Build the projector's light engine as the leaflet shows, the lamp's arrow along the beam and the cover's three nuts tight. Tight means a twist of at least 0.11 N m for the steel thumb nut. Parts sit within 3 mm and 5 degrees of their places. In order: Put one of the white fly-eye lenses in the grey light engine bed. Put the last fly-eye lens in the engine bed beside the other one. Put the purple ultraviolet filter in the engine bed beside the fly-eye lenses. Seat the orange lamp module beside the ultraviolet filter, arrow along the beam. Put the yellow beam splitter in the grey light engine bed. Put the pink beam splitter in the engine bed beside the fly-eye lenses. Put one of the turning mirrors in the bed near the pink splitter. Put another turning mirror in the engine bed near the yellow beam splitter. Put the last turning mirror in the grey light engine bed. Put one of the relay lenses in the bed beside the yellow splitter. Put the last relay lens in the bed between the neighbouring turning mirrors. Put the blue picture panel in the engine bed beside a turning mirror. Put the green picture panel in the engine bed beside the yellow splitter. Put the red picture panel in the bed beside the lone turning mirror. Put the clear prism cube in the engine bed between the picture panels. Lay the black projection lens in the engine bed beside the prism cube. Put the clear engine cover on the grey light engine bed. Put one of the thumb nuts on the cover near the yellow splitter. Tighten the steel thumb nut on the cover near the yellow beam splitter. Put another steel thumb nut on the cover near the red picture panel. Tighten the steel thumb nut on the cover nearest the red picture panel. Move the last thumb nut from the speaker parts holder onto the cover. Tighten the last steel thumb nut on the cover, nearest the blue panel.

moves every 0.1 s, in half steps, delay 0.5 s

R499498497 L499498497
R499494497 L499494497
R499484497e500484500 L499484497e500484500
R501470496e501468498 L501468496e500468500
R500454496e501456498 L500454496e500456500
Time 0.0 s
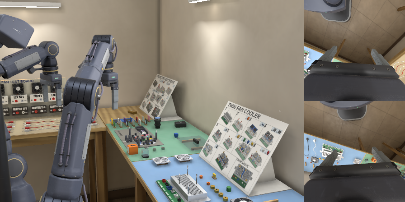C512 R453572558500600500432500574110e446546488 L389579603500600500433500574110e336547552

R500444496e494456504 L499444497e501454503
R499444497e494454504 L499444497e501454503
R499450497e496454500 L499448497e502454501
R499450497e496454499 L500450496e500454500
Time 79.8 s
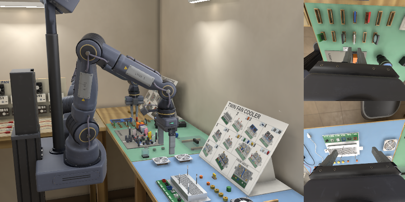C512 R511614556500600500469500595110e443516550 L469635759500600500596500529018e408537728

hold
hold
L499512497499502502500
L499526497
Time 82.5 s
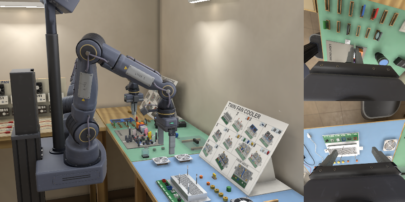C512 R511614556500600500469500595110e443516550 L471629745500600500590500543004e408530721

L522498372498468499500
L521498374498468499500
L521500374500468500500
L520504384500470500500e554506475
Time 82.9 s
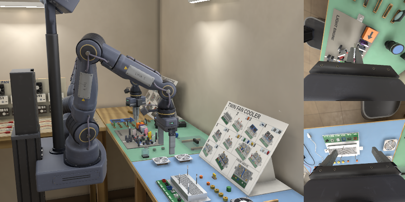C512 R511614556500600500469500595110e443516550 L475629716500600501577500564004e412526713

L517508396498472499500e556508476
L512526428498480499500e551512483
L506544460498490499500
L501552485
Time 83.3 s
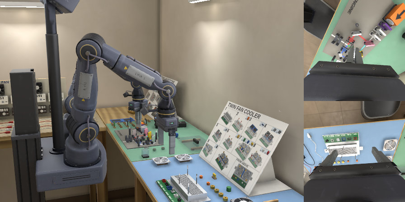C512 R511614556500600500469500595110e443516550 L479629693500600501563500578004e418525709

L499542497500498500500
L497524501
hold
hold
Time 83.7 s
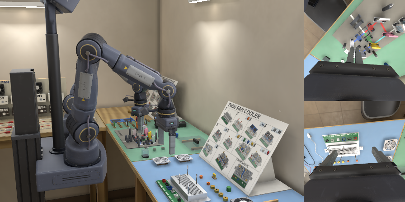C512 R511614556500600500469500595110e443516550 L483631672500600501547500588004e429526703

hold
L498498499
hold
L496500500499500497500
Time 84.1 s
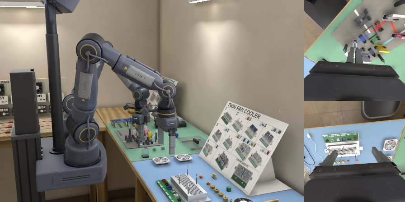C512 R511614556500600500469500595110e443516550 L483640670499600500546500589004e435529703

L494502504
L496506505
L497508501
L498510499
L498510499
L498512499
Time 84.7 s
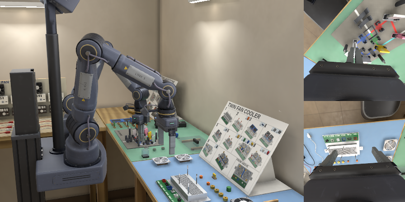C512 R511614556500600500469500595110e443516550 L483640670500600500546500589004e435529703

L498512499
L498512499
L497510501
hold
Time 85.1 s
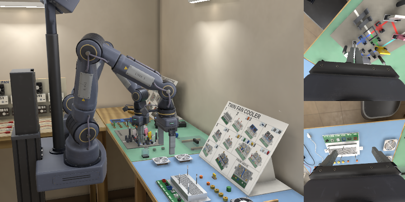C512 R511614556500600500469500595110e443516550 L483642670500600500546500589004e435529703

L498498499
hold
hold
hold
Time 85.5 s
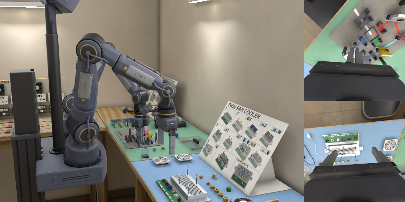C512 R511614556500600500469500595110e443516550 L482645670500600500546500589004e437530703

hold
hold
L497500501500500500514
L497500501500500500508
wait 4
L498494499
L498480499
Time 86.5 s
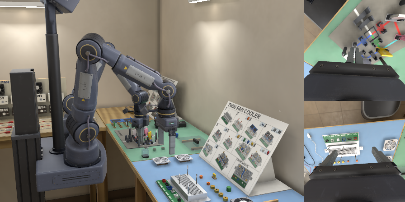C512 R511614556500600500469500595110e443516550 L482645670500600500546500589004e437530703

L499460504500502500500
L501440522500506500500
L500432547498510499506
L500454585498520499500
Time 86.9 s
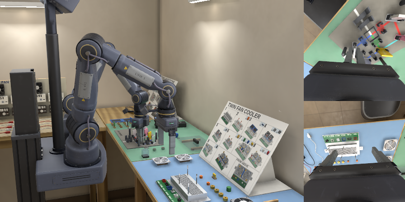C512 R511614556500600500469500595110e443516550 L482645671500600500546500589012e437531703

L501484618500528500500
L503498636502532501500
L501500635500530500500
L502500633500530500500
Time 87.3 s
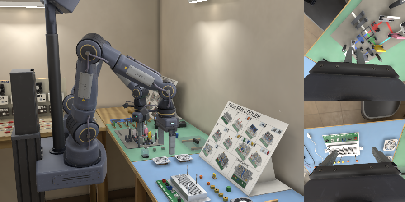C512 R511614556500600500469500595110e443516550 L483636673500600500548500588012e432528703

L502500633503532499500
L501498635503534499500
L501498637501532498500
L503500636500532500500
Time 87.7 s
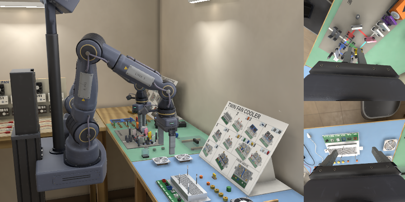C512 R511614556500600500469500595110e443516550 L484632697500600500564500577018e422527711

L503500636502532501500
L503500631502532501500e504548546
L503500631503532499500
L501508611501528498500
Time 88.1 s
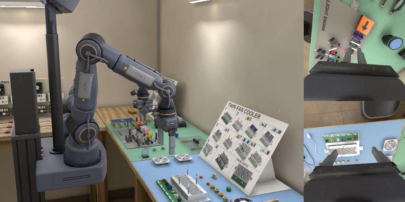C512 R511614556500600500469500595110e443516550 L485632725500600499579500561018e418531719

L502516588501522498500
L501528549
L501530515502504501500
L498520499
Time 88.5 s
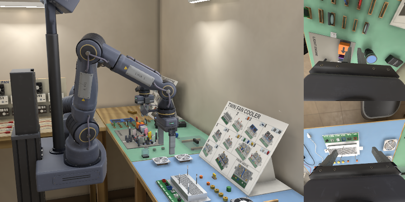C512 R511614556500600500469500595110e443516550 L486632752500600499591501542018e419539728

L499506497
hold
hold
hold
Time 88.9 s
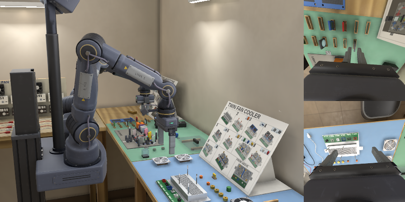C512 R511614556500600500469500595110e443516550 L487637768500600499595500530018e421550735

hold
L499498497
hold
L499498497
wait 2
L499502497
L501512496
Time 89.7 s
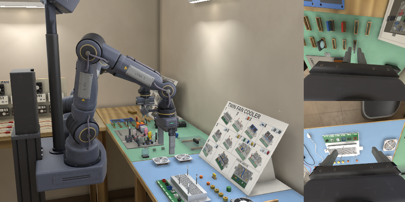C512 R511614556500600500469500595110e443516550 L487638768500600500596500529018e422550735

L502526494
L501534496501500498500
L499532497
L498522499
L499510497500500500482
hold
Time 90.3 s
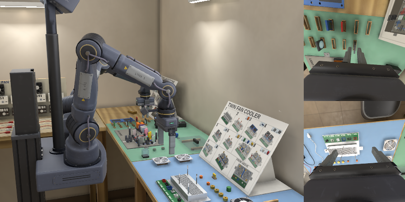C512 R511614556500600500469500595110e443516550 L487640767500600500596500530018e422550735

hold
hold
hold
hold
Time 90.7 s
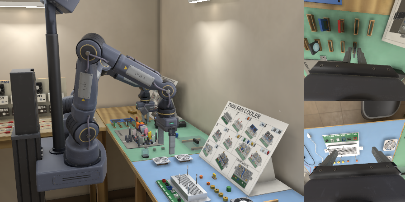C512 R511614556500600500469500595110e443516550 L487646767501600500596500530018e423553736

L498494499
L498478499
L498458499
L499428497500498500500
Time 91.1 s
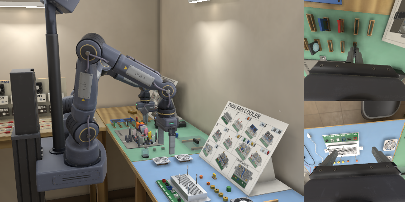C512 R511614556500600500469500595110e443516550 L487646767501600500596500530004e423553736

L501410485500492500500
L507422447500472500500
L511452402500448500500
L515480373499432502500
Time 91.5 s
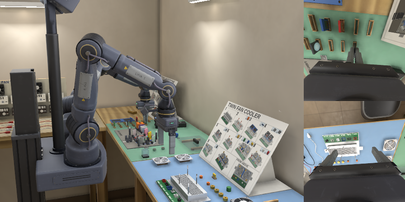C512 R511614556500600500469500595110e443516550 L487643767501600500596499530004e423552736

L517492363500426500500e506458455
L516498359500424500500
L514498358498422499500
L515498363498424499500
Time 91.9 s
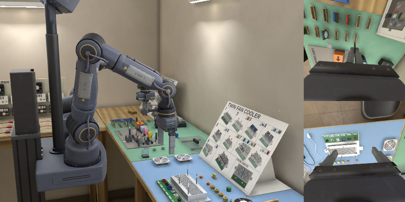C512 R511614556500600500469500595110e443516550 L488628757501600500588499547004e420541729

L517498363498424499500
L517500361498424499500
L516500365497424501500
L514504371497428501500
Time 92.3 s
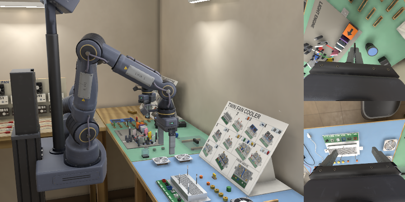C512 R511614556500600500469500595110e443516550 L491627732501600501558499582004e421535721

L512510387500438500500
L509532424500458500500
L503552463498478499500
L500558489
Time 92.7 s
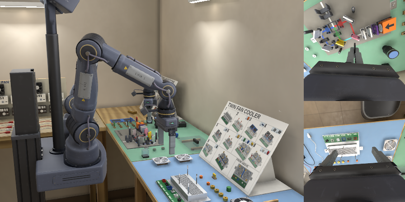C512 R511614556500600500469500595110e443516550 L494627704501600501508499600004e426529711

L498546499
L497526501
hold
hold
